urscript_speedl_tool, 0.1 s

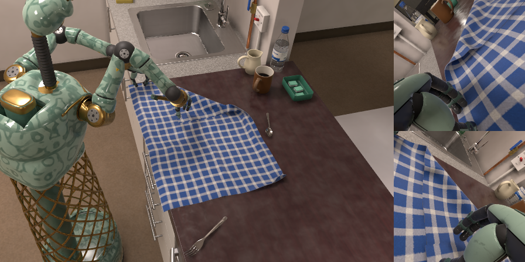R 5 1132 1195, 2 100 0, 45 -1 89, 38, tips 13 14 104, 18 65 105, 3 65 105. L -177 1160 1387, 1 100 1, -95 2 -33, 22, tips 13 -22 104, 18 -57 105, 4 -57 105. Camera 1173, 4 72 69, 100 -5 0

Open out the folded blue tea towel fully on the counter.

speedl(in_tool([0.002, 0.004, 0.007, -0.01, 0.03, 0.68]), a=5) # right
rq_move(134) # right
set_thumb([0.000, 0.000, 0.000]) # right
set_index([0.000, 0.000, 0.000]) # right
set_middle([0.000, 0.000, 0.000]) # right
speedl(in_tool([0.000, 0.000, 0.000, 0.00, 0.00, 0.00]), a=5) # left
rq_move(186) # left
set_thumb([0.000, 0.000, 0.000]) # left
set_index([0.000, 0.000, 0.000]) # left
set_middle([0.000, 0.000, 0.000]) # left
